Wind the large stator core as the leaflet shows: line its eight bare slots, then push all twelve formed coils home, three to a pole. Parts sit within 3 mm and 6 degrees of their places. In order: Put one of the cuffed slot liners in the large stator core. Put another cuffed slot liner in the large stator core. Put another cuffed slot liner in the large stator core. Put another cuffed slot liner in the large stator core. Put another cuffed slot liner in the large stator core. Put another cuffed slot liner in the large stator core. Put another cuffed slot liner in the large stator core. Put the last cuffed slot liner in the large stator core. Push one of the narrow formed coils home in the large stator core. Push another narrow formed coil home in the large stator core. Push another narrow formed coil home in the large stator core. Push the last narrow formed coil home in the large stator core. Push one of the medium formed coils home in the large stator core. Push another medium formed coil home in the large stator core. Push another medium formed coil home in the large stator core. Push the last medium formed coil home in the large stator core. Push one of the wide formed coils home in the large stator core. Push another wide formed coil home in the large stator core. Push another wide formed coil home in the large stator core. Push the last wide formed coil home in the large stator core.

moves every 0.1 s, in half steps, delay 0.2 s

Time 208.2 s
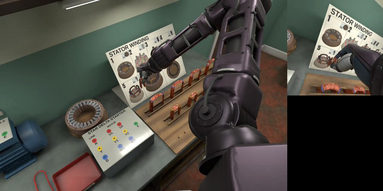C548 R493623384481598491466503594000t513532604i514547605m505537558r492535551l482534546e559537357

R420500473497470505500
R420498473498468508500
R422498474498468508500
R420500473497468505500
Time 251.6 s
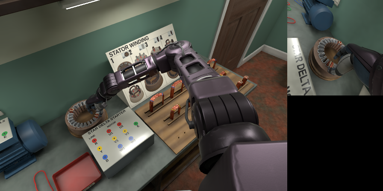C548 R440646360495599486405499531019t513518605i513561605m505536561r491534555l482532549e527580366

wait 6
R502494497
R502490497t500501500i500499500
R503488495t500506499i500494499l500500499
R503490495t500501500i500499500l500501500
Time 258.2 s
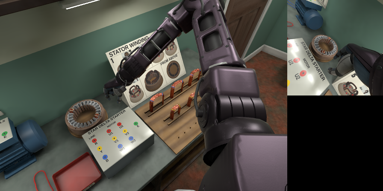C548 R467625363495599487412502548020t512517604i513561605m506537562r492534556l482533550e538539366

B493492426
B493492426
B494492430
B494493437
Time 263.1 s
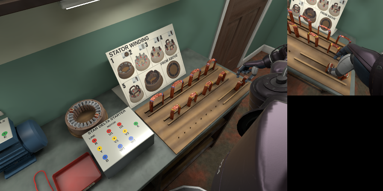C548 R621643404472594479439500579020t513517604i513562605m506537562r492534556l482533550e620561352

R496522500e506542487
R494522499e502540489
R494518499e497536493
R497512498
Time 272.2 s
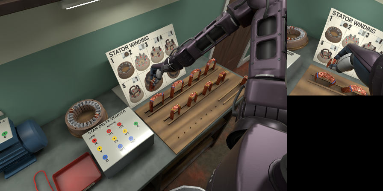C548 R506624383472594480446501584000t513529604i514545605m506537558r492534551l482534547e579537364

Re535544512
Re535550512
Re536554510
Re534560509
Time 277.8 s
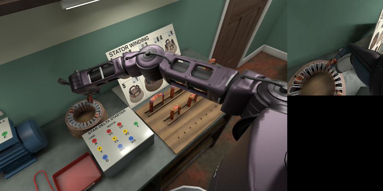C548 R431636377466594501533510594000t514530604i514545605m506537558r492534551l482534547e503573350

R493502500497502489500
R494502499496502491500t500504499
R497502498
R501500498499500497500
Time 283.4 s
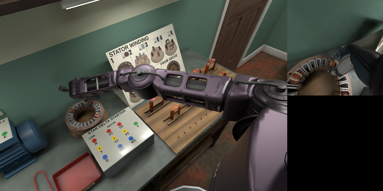C548 R430646377474596499533510594021t513516604i512562605m506537559r492534553l482534548e497583339

hold
Rl500500501
Ri500499500
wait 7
R501492498
R503486499i500499500
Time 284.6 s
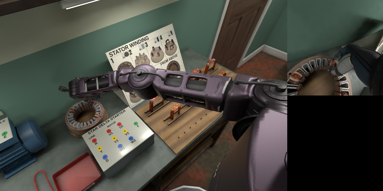C548 R430646377474596499533510594017t513519604i513560606m506537562r492534555l482533550e497583339

R503486499t500505499i500494499m500500499
R503490499t500503500i500497500m499500500
Rt500505499i500494499
Rt500500501i500501500m500500501
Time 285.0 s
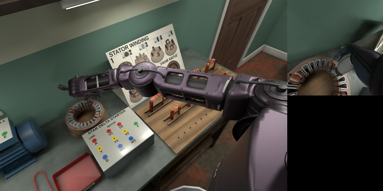C548 R430644377474596499533510594013t513521604i513557605m506537562r492534555l482533550e498582341

R502498497t500503500i501495499m501500500
Rt500502501i500497501m500500501
Rt500504500
Rt500504500i500497500
Rt500505500i501495500
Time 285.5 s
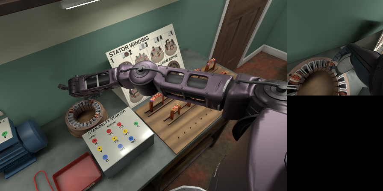C548 R430644377474596499533510594008t513524604i513553605m506537562r492534555l482533550e498581341

Rt500504500m500500499
Rt500504500i500497500
Rt500505499i501494498
Rt500502500i500499500
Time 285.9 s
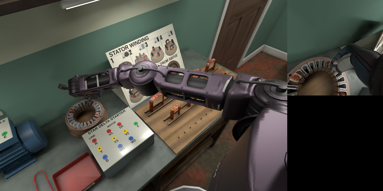C548 R430644377474596499533510594001t513529605i514549606m505537563r492534555l482533550e498581341

hold
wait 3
R501500498
R502504497
R502506497
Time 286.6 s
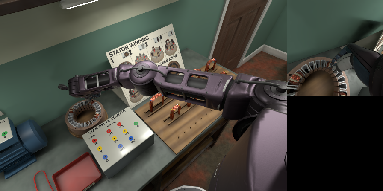C548 R430644377474596499533510594000t513532604i514547606m505537562r492534555l482533550e498581341

R501508498
R501508498
R500510496
R500514496
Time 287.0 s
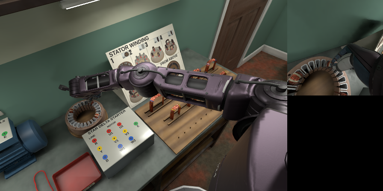C548 R431645377474596499533510594000t513532604i514547606m505537562r492534555l482533550e498582341

R499500497t499500500
hold
hold
R502500497i499501499
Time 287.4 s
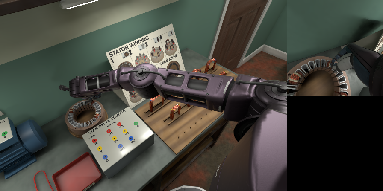C548 R430645377474596499533510594000t513532605i514547606m505537562r492534555l482533550e497582340

hold
hold
R500478496
R504458493500498500500t500502500i499501500
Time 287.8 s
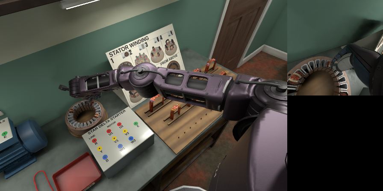C548 R430645377474596499533510594000t512531605i514547605m505537562r492534555l482533550e498582341

R522448495502492501500t500501500e534444560
R547454496504484500500t500497500i499503501e554428577
R573462495505476499500t500492500i499507501
R589470493505470499500t500495500i499503500
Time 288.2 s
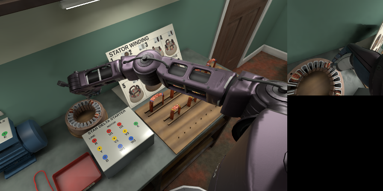C548 R433637377473596499530509595000t512533605i513548605m505537562r492534555l482533550e501576347

R595474494505468499500t500490500i499509500e595450571
R595472494505466499500t500497500i500502500
R594476496507468497500t500491500i500509500
R592480502505468496500
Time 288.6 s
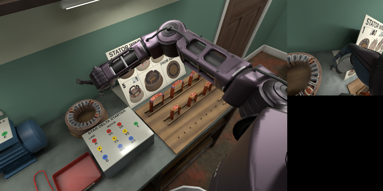C548 R449631376474596499511505599006t512526605i513553605m505537562r492534555l482533550e519563364

R591492508504470493500e598484535
R592498511503470490500
R593502512502470489500
R593502512502470489500e616520516
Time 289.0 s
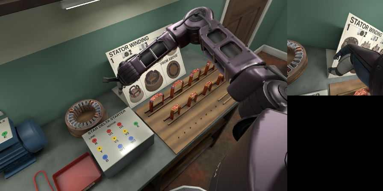C548 R469628377476597497489500599018t512518605i513561605m505537562r492534555l482533550e540558374

R594500515503470490500
R592498514503472490500e627540499
R592498511502472489500
R593500512503472490500
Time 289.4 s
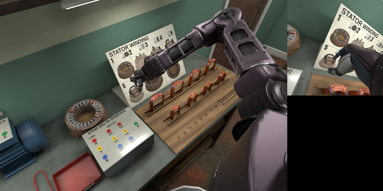C548 R491628381485599495464500593020t512517605i513562605m505537562r492534555l482533550e564561377

R591500515504474489500
R590498517507480488500e604532460
R589498519507486488500
R589498519507490488500
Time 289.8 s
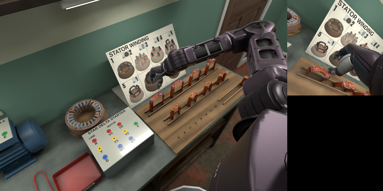C548 R511628385494600495447500585020t512517605i513562605m505537562r492534555l482533550e589569373

R591500520508490486500e580526445
R589500519510490487500
R560502513508494491500
R525500506
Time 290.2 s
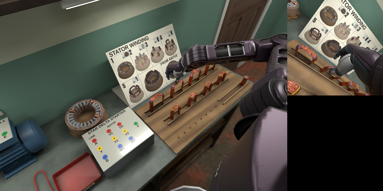C548 R531627389502600501440500580020t512517605i513562605m505537562r492534555l482533550e608576362

hold
hold
R497500498
hold
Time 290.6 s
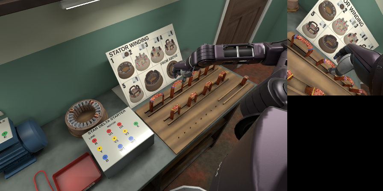C548 R537627391505600504439500579020t512517605i513562605m505537562r492534555l482533550e614577357

R497500498
R495502497
hold
hold
R498498499
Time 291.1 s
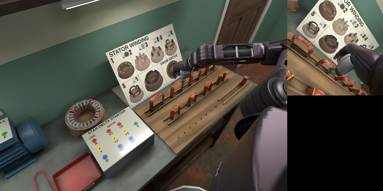C548 R536628391505600504439500579020t512517605i513562605m505537562r492534555l482533550e614577357

hold
R512500503501498498500
R548502510504496493500
R579500517509492489500
R594498519510492487500
R592498518510492487500e550504437
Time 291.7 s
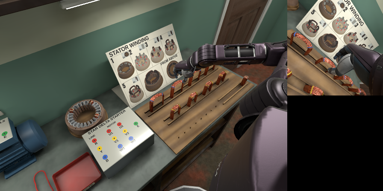C548 R540628392507600505438500578020t512517605i513562605m505537562r492534555l482533550e617577355

R588500516510494487500
R586504517509496489500
R588506516508500491500
R590506517508504491500e528492447
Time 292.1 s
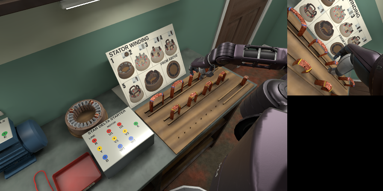C548 R558628396514598512434500575020t512517605i513562605m505537562r492534555l482533550e627578341

R591506515508504491500
R591506515508504491500
R591504515508504491500e516488458
R590504514508504491500
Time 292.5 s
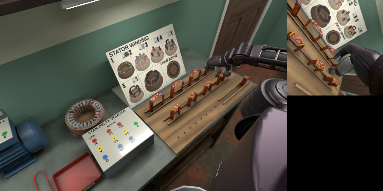C548 R578629400521596518434500575020t512517605i513562605m505537562r492534555l482533550e634575330

R588504513509504489500
R590504514508506491500
R587508518507506492500e506490483
R585516521505506491500e502486497
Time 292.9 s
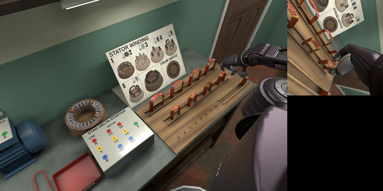C548 R600630403528593523436500577020t512517605i513562605m505537562r492534555l482533550e637572321

R584522523505506491500e497474512
R581524525504508493500
R571526522503508495500
R553530516502506497500
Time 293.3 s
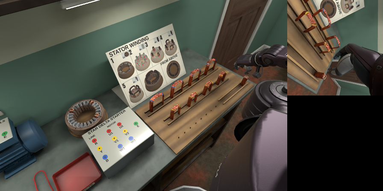C548 R619633408534590525440500580020t512517605i513562605m505537562r492534555l482533550e637568320

R527534509
R505530503
R496516500
R497504498501500498500
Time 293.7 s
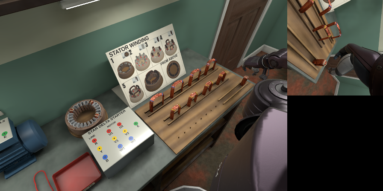C548 R631638411537589525443501582020t512517605i513562605m505537562r492534555l482533550e636567324

hold
hold
hold
hold
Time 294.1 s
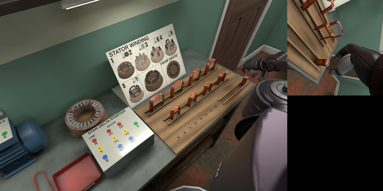C548 R631642412538589526443500582020t512517605i513562605m505537562r492534555l482533550e636570324

hold
R496498500
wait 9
R495506501499494502500
R498514503502490501500
R501522505
R499526502
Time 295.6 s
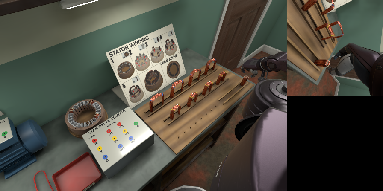C548 R631642412536589526441500581020t512517605i513562605m505537562r492534555l482533550e636568326

R496526500
R497524498
R497518498
R497514498
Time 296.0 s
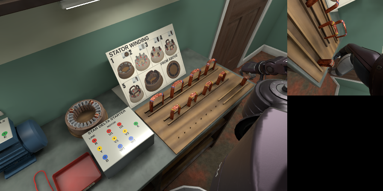C548 R631648413536589528440499580020t512517605i513562605m505537562r492534555l482533550e634570329

hold
hold
hold
Rt501506500i500495500
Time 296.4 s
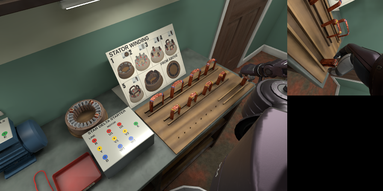C548 R632651413536589528440499580020t512517605i513562605m505537562r492534555l482533550e634572329

hold
Ri500495500
Rt500505500i500495500
Rt500504500i500495500
Rt500504500i500495500
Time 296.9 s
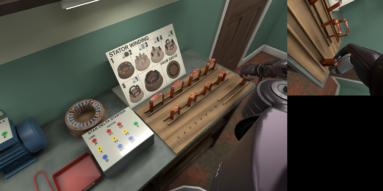C548 R632651413536589528440500580012t513523605i513557605m505537562r492534555l482533550e634572329

Rt499505500i500495500
Rt499505500i500495500
Rt500505500i501494500
Rt500505500i501494500
